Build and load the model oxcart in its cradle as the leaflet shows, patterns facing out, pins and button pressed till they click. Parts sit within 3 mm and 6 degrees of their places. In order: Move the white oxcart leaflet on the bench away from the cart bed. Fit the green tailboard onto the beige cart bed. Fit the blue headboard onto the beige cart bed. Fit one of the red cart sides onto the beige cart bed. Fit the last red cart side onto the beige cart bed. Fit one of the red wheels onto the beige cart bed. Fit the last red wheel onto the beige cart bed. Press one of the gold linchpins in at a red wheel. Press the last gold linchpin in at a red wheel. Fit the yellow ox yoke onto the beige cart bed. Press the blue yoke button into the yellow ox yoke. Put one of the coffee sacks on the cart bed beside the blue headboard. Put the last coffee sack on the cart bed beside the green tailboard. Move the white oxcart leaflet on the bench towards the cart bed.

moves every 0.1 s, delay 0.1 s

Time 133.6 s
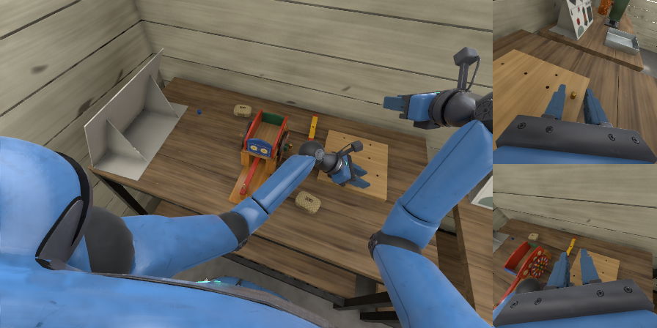C555 R588591360490557581599499513023e577629279 L595658342586550489487500401035e485640296 E521555

L508510499
L507509499
L506509499
L503505500
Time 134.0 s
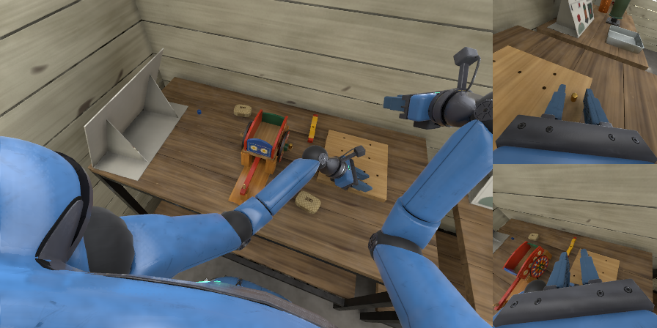C555 R588591360490557581599499513023e577629279 L599663341586550489487500401035e487639297 E521555

hold
hold
L500500499500500500464
L500500499
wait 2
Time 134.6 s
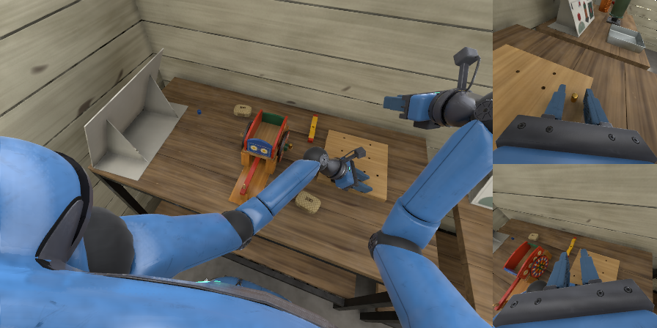C555 R588591360489557581599499513023e577629279 L599664341586550489487500401035e487639297 E521555

hold
hold
hold
hold
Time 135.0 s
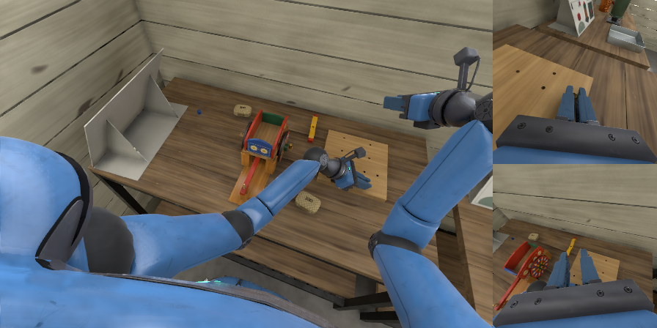C555 R588591360489557581599499513023e577629279 L599664341586550489487500401010e487639297 E521555

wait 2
R506499497500501500500 L500494500
R515499493500503500500 L500487500
R525500488500506500500 L500484500
R533500484500508500500 L499484500
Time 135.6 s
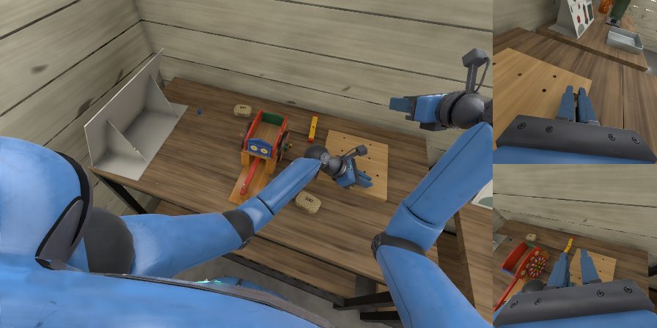C555 R593591358492557582600499510023e579629278 L599660341586550489487500401010e488639297 E521555

R541500481500509500500 L497478501
R547499479500510500500 L494470503
R549499477500511500500 L488460505
R548499477500511500500 L483453507
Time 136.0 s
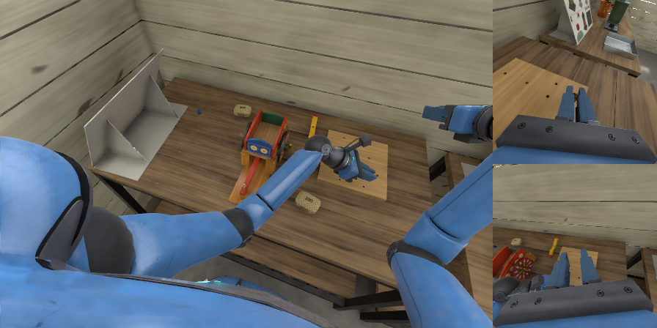C555 R611591349504557582600500495023e586629273 L597649342586550489488500401010e488638297 E521555

R543500480500510500500 L476450510
R536500483500509500500 L469451513
R526500487500506500500 L464455516
R517499492500504500500 L460459518
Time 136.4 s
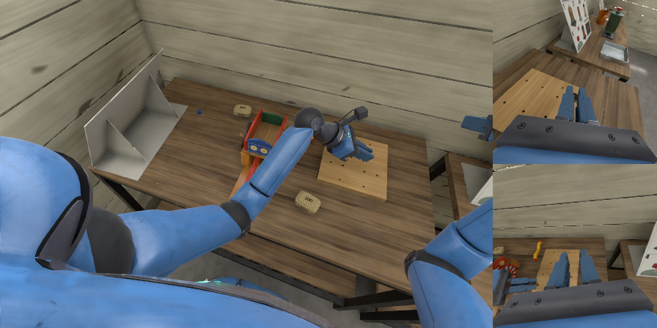C555 R629591340515557581598500481023e593629268 L585628347586550489488500401010e486637302 E521555

R508499496 L455465520500501500500
L452470521
R500500500 L449474522
L447480523
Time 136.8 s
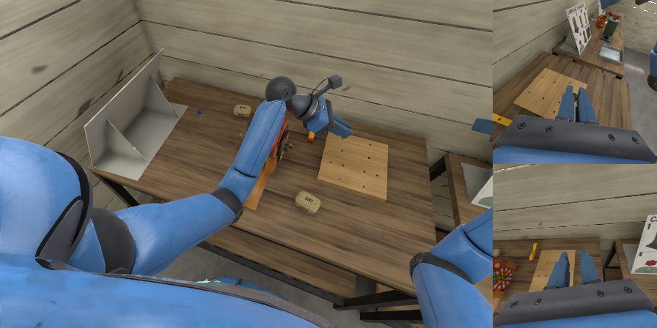C555 R632591338517557580598500479023e595628266 L566613357586550489487500401010e481634311 E521555

L446485523
L446489524
L445495524
L444500524
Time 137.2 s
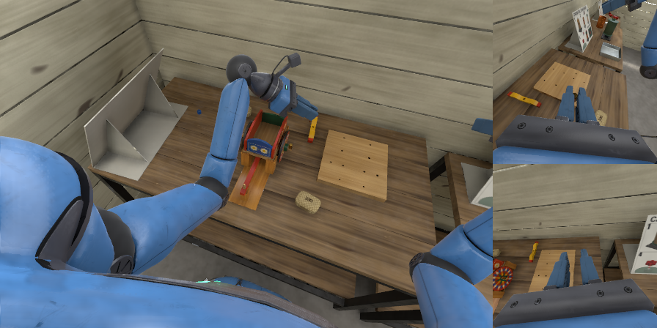C555 R633591338517557580598500479023e595629266 L542607368586550489487500401010e472632319 E521555

L444504524
L445509524
L447514524
L448519523
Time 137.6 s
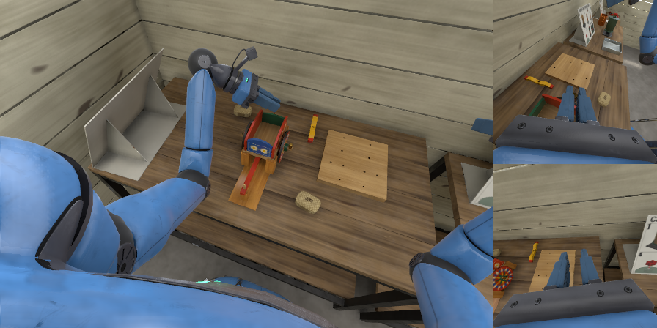C555 R633591338517557580598500479023e595629266 L517610379586550489487500401010e459631324 E521555

L451526521
L454531520
L458538518
L464542516
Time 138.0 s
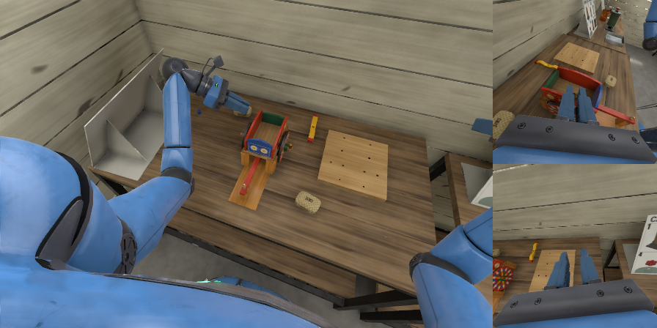C555 R633591338517557580598500479023e595629266 L496622389586550488487500401010e448631325 E521555

L473543512
L481540508
L488531505
L494521503
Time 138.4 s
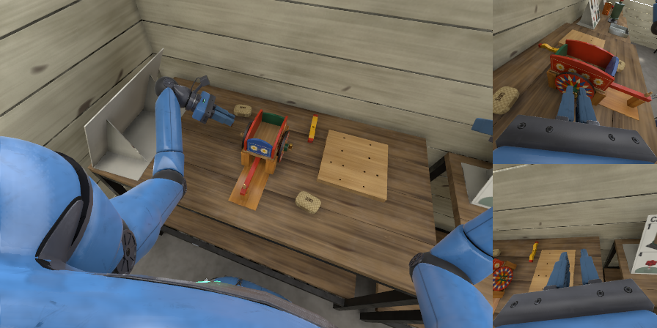C555 R633591338517557580598500479023e595629266 L485640394586550488487500401010e443631324 E521555

L497510501
L499503500
hold
hold
hold
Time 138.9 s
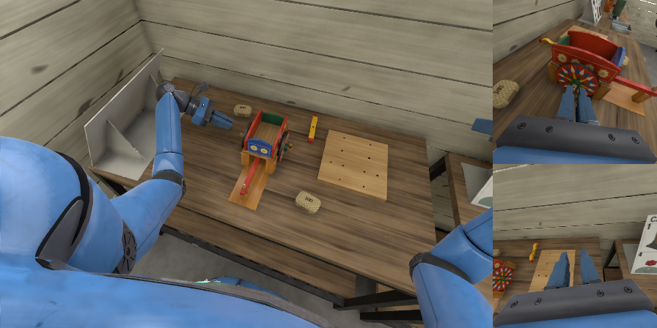C555 R633591338517557580598500479023e595629266 L484645395586550489487500401010e442632324 E521555

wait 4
L506500499
L513502498
L518503497
L520503497
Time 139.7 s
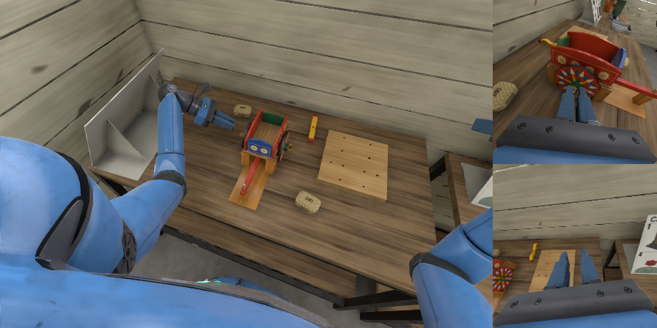C555 R633591338517557580598500479023e595629266 L487645394586550489487500401010e444632323 E521555

L519503498
L515503498
L508501499
hold
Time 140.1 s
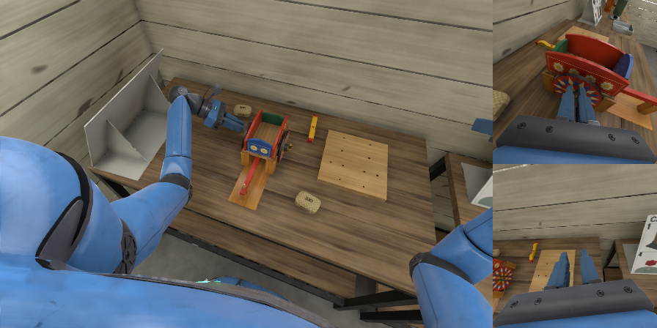C555 R632591338517557580598500479023e595629266 L495647393586550489487500401010e447634322 E521555

hold
hold
L500501499
L500503499
L500504500
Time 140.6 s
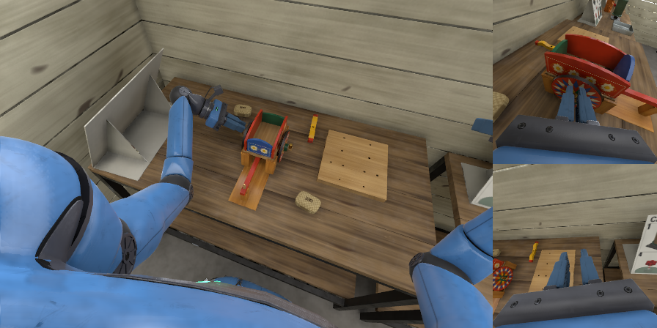C555 R633591338517557580598500479023e595629266 L496647393586550489487500401010e447634321 E521555

L500505500
L500506500
L500506499
L500504499
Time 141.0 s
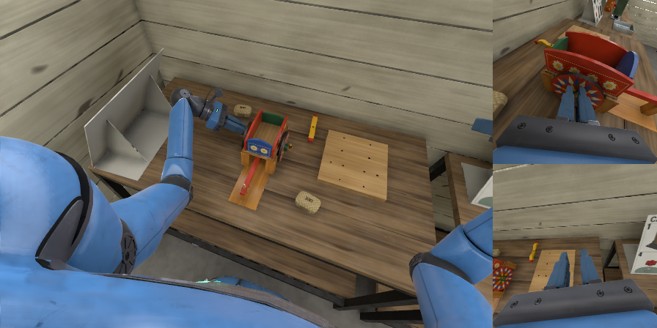C555 R633591338517557580598500479023e595629266 L496649393586550489487500401010e447634321 E521555

L500502499
hold
hold
L500502499
L500503499
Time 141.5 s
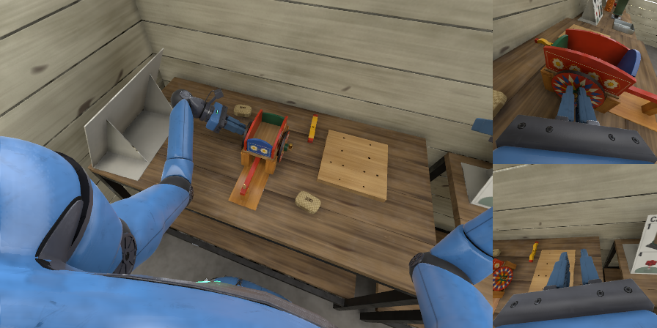C555 R633591338517557580598500479023e595629266 L496650393586550489487500401010e447634321 E521555

L500505499
L500506499
hold
L500504499
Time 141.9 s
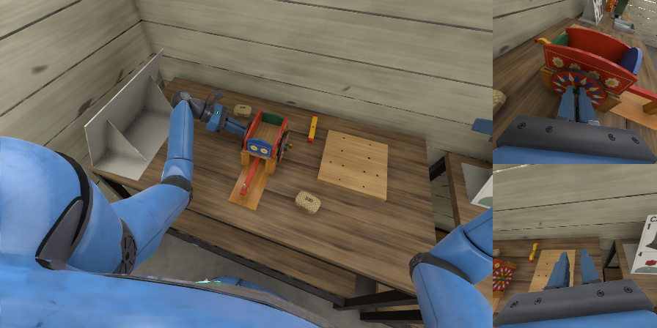C555 R633591338517557580598500479023e595629266 L496651393586550489487501401010e447635321 E521555

hold
hold
L500501499
L500500499500501501514
hold
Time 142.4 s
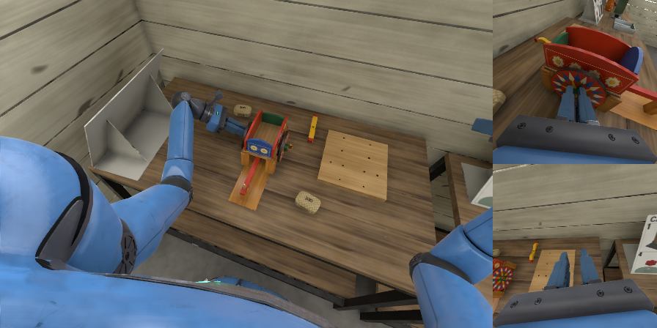C555 R633591338517557580598500479023e595629266 L496651393586550489487500401010e447635321 E521555

L500500499500500500500
hold
hold
hold
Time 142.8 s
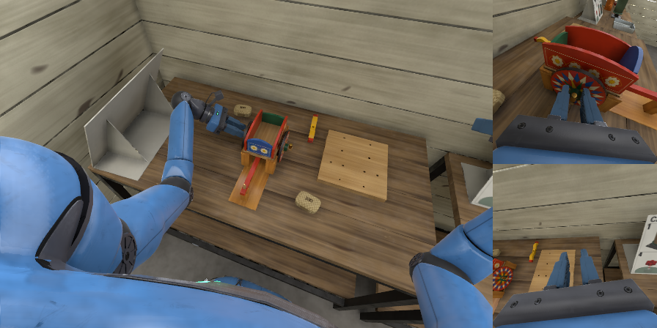C555 R633591338517557580598500479023e595629266 L496651393586550489487501401024e447635320 E521555

hold
hold
R498501502499498496500 L497495501
R495504504498495492500 L493490501
R492507507498492487500 L490486501
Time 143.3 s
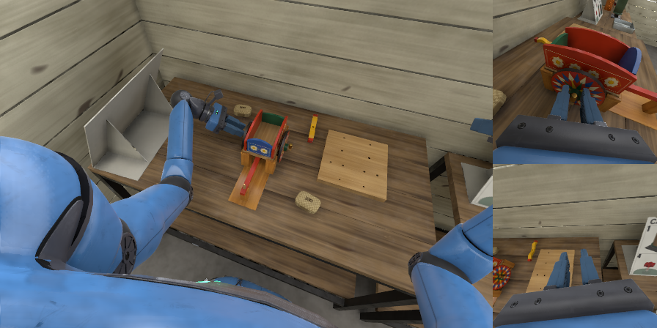C555 R632592339518557580598496481023e595629266 L495650393586550489487501401024e447634321 E521555

R491509509497488482514 L488484501
R489511511496486479500 L489485501
R487512513495484476500 L493488501
R487513514494483475500 L496494500
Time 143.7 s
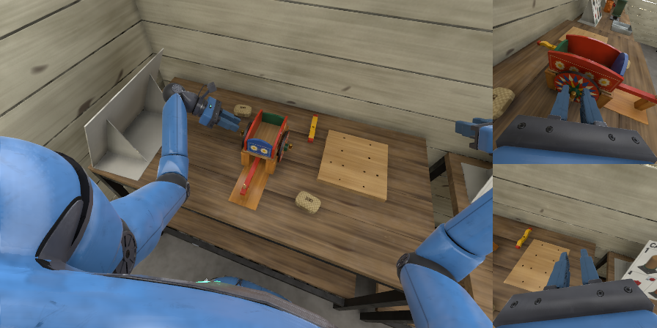C555 R628596343519557580595468501029e590631267 L490644394586550489487501401024e445633322 E521555

R487513513494484475500
R487513512495484475500 L500500500
R487512513495483475500
R487512513494483475500
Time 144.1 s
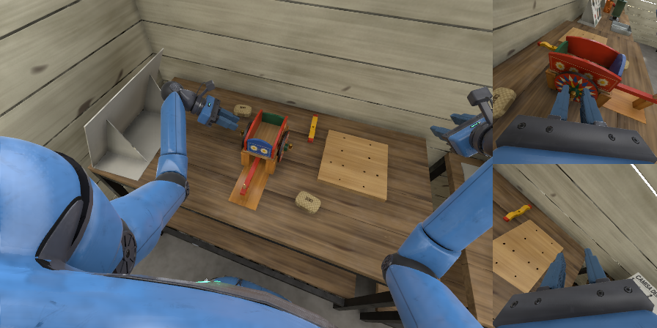C555 R622602349520557580572436528037e584634267 L490643394586550489487501401024e445633323 E521555

R488512512494484475500
R488512512493484475500
R487513513493483475500
R488512513493483475500
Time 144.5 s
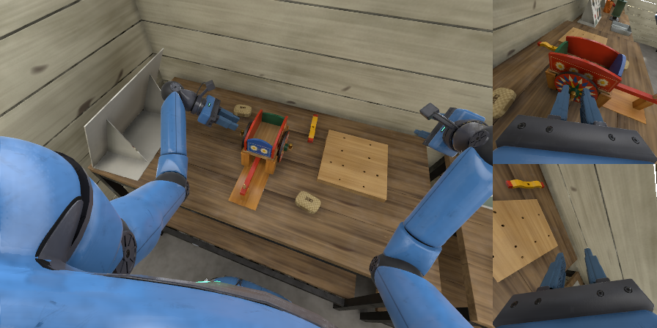C555 R617608355522558579533420550037e578637268 L490643394586550489487501401024e445633323 E521555

R488512512493484475500
R488512512493483476500
R488512512493483476500
R488511512493484475500
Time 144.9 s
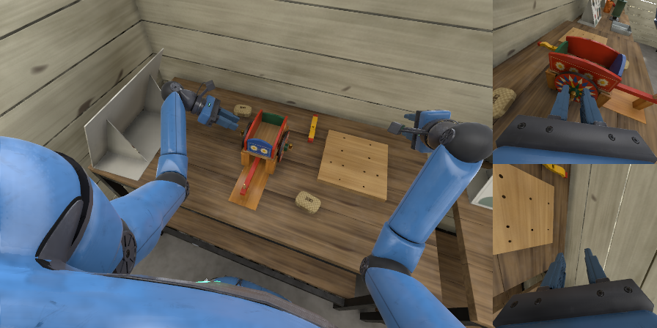C555 R612613361524558578488422562037e573638268 L490643394586550489487501401024e445633323 E521555

R488511512493484475500
R488511511493483476500
R488512511492483476500
R489512512492483476500
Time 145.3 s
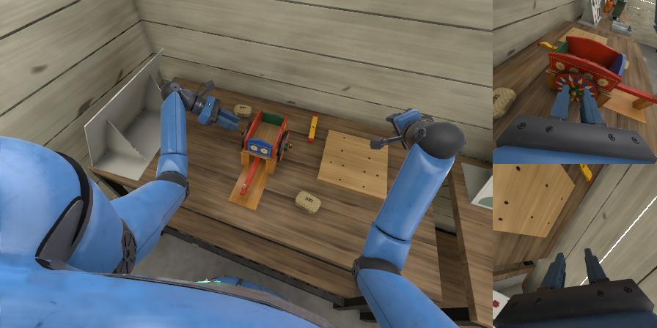C555 R606619367526558577446443561037e569639268 L490643394586550489487501401024e445633323 E521555

R489511512492483476500
R489511511492483475500
R488511511492483475500
R488511511492483476500
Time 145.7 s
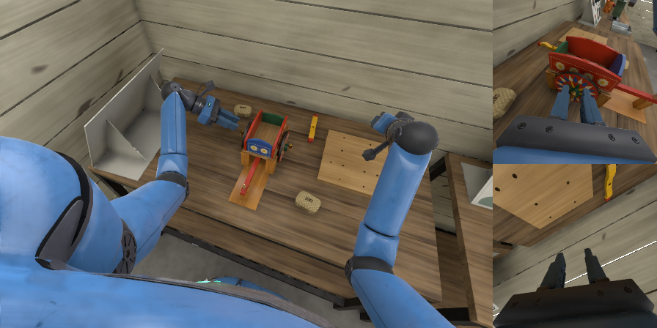C555 R601624372528559576415477548037e565640269 L490643394586550489487501401024e445633323 E521555

R489510511492484476500
R489510511492484476500
R488511512492483476500
R489511511492483476500
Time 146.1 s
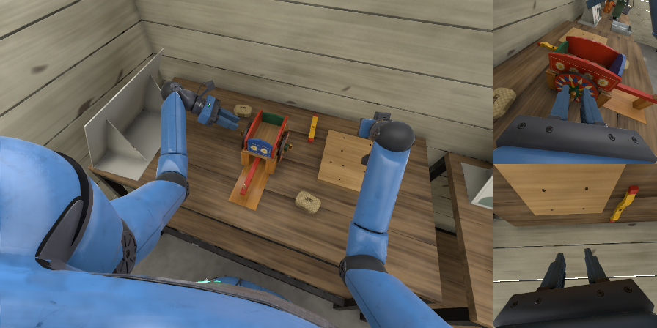C555 R596629378530558576405516525037e562640270 L490643394586550489487501401024e445633323 E521555

R490510510492484478500
R494505506495490487500
R498501502499497496500
R500500500
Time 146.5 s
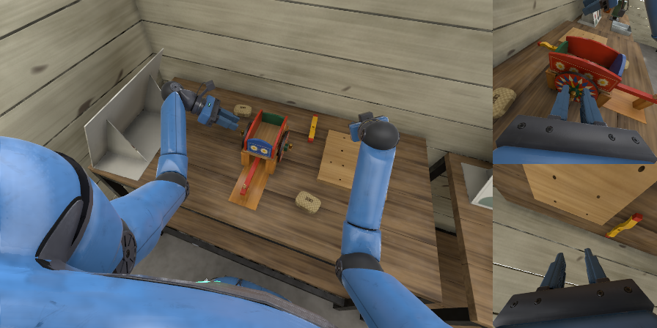C555 R593632381530558576409542504037e560640270 L490643394586550489487501401024e445633323 E521555

hold
R500499499500500500500
hold
R497502503498496495500
R493507508495489485500
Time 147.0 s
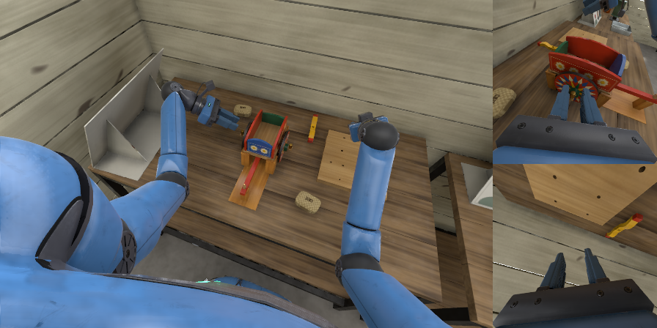C555 R593632381531558576410543504037e560640270 L490643394586550489487501401024e445633323 E521555

R490510510492484478500
R489510511492483476500
R489510511492483476500
R489511510492483476500
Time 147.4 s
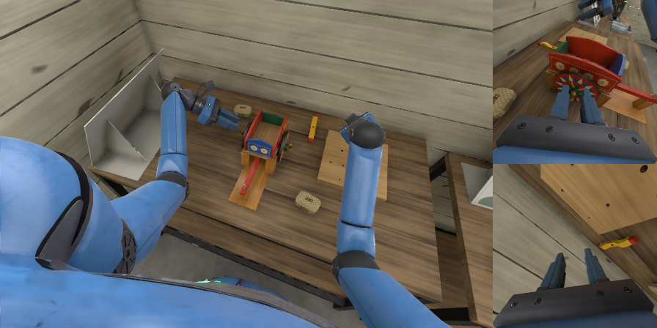C555 R589637386531557576430568478037e558640271 L490643394586550489487501401024e445633323 E521555

R489510511492483476500
R489510511492483476500
R489510511492483476500
R489510511492483476500
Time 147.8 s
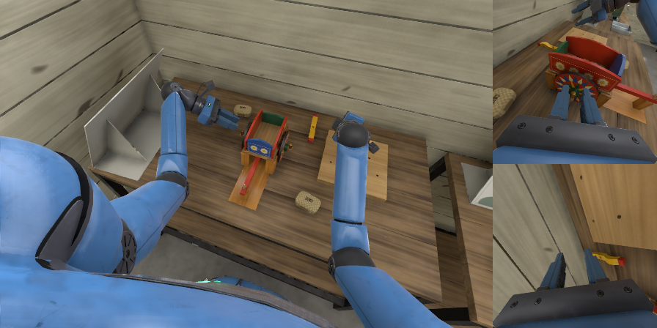C555 R584642391532556577468583453037e556639273 L490643394586550489487501401024e445633323 E521555

R489510510492483476500
R489509510492483476500
R489509511492483476500
R490510511492483476500
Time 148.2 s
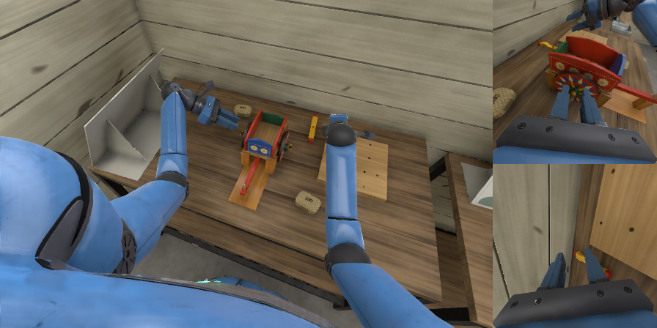C555 R579646396532554578513579440037e554638274 L490643394586550489487501401024e445633323 E521555

R490510510492483476500
R489509511493483476500
R489509511493483476500
R489510510493483475500
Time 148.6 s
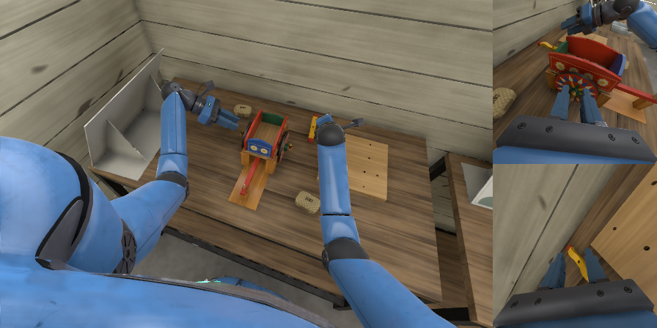C555 R575651402531553579555558440037e552637277 L490643394586550489487501401024e445633323 E521555

R489510510493483475500
R489510510493483476500
R490508510493484477500
R491507509494486480500
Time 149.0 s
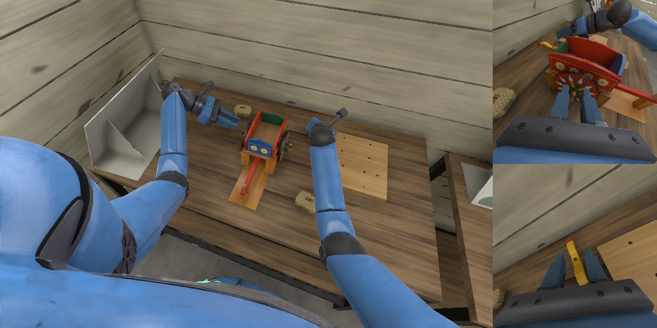C555 R570655406530551581585524454037e550635279 L490643394586550489487501401024e445633323 E521555

R493506507496489484500
R495505505497492488500
R496502502498495493500
R498500501
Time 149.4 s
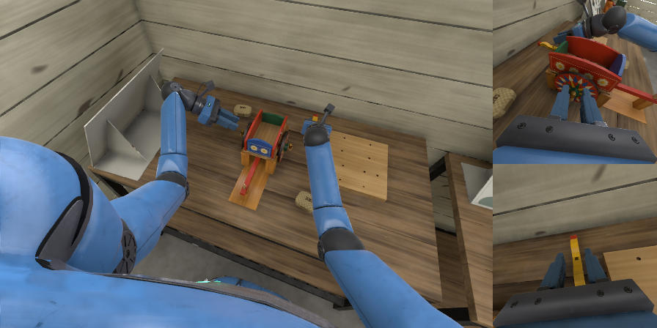C555 R567658409529550582594501467037e549633281 L490643394586550489487501401024e445633323 E521555

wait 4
R500500499
hold
hold
hold
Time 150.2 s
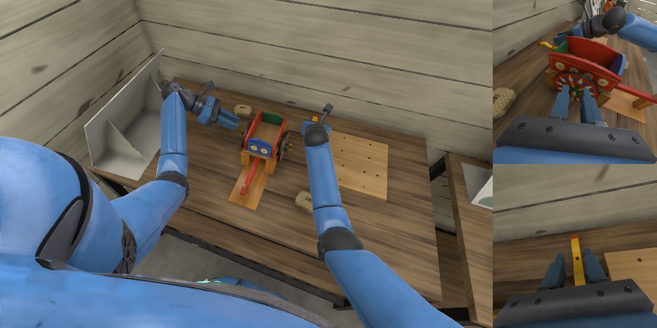C555 R567658410528550582595500467037e549633282 L490643394586550489487501401024e445633323 E521555

R501505503
R503511507
R504513508
R503513509
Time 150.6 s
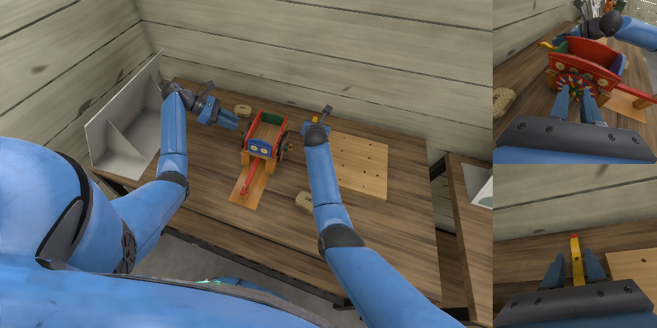C555 R568661412528550582595500467037e550632283 L490643394586550489487501401024e445633323 E521555

R502513508
R502511507
R502509506
R502508506
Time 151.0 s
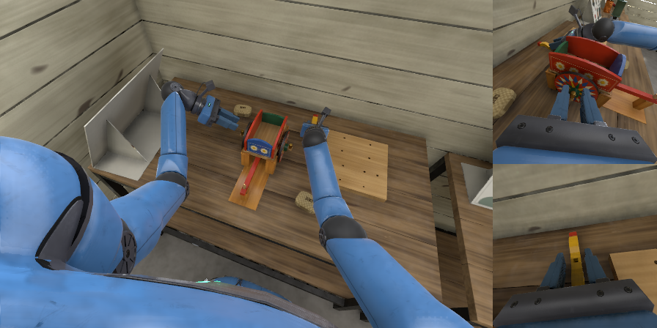C555 R569667415528550582595500467037e550628287 L490643394586550489487501401024e445633323 E521555

R502505503
hold
hold
R500499500500500500462
hold
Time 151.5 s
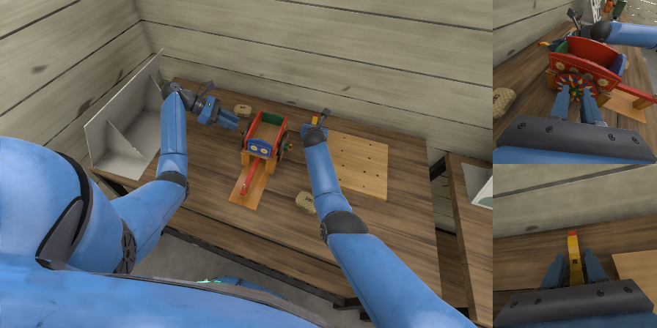C555 R570669416528550582595500467037e551626289 L490643394586550489487501401024e445633323 E521555

hold
hold
hold
hold
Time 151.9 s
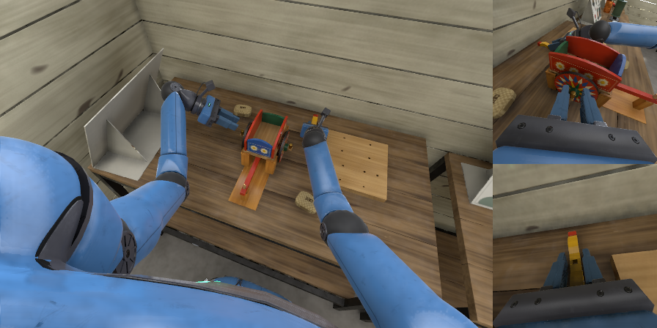C555 R570669416528550582595500467023e551625290 L490643394586550489487501401024e445633323 E521555

hold
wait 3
R499494499
R499488499
R500487497501501503500
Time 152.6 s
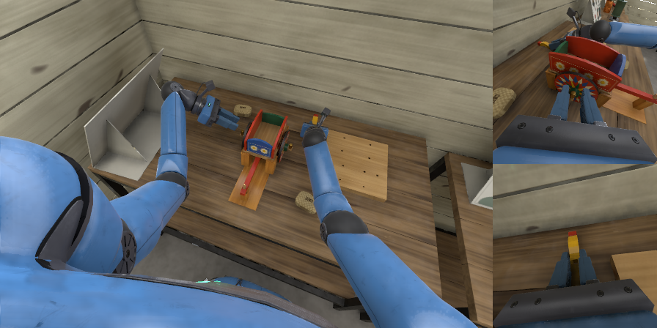C555 R570668416528550582595500467019e551626289 L490643394586550489487501401024e445633323 E521555

R500489495502504508500
R500489491502507514500
R499487488503510519500
R498486485504512523500
